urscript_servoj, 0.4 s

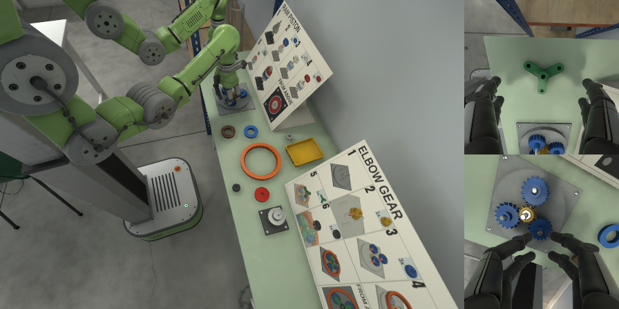R joints -33 -3 60 44 136 126 -122, 469 55 62, 0 0 -100, 35 -94 0, 26, tips 18 -21 147, 18 21 147, -18 18 146, -18 -19 146. L joints 14 19 3 92 117 151 -81, 515 305 57, 0 0 -100, 100 -8 0, 126, tips 18 74 147, 18 -74 147, -18 -74 147, -18 74 147. Torso joints 752. Base. Camera 288 -533 727, 16 44 -88, 95 -32 1
servoj([-0.5757, -0.0474, 1.0527, 0.7623, 2.3682, 2.1961, -2.1249]) # right
rq_move(202) # right
set_thumb([0.018, -0.021, 0.147]) # right
set_index([0.018, 0.021, 0.147]) # right
set_middle([-0.018, 0.018, 0.146]) # right
set_ring([-0.018, -0.019, 0.146]) # right
servoj([0.2420, 0.3348, 0.0524, 1.6057, 2.0482, 2.6359, -1.4157]) # left
rq_move(0) # left
set_thumb([0.018, 0.074, 0.147]) # left
set_index([0.018, -0.074, 0.147]) # left
set_middle([-0.018, -0.074, 0.147]) # left
set_ring([-0.018, 0.074, 0.147]) # left
set_torso([0.752])
set_base([0.000, 0.000, 0.0000])

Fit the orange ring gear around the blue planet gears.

servoj([-0.3978, -0.1930, 1.1707, 0.8510, 2.2950, 2.3102, -2.0738]) # right
rq_move(203) # right
set_middle([-0.018, 0.020, 0.146]) # right
set_ring([-0.018, -0.021, 0.147]) # right
servoj([0.2415, 0.3356, 0.0519, 1.6049, 2.0487, 2.6351, -1.4145]) # left
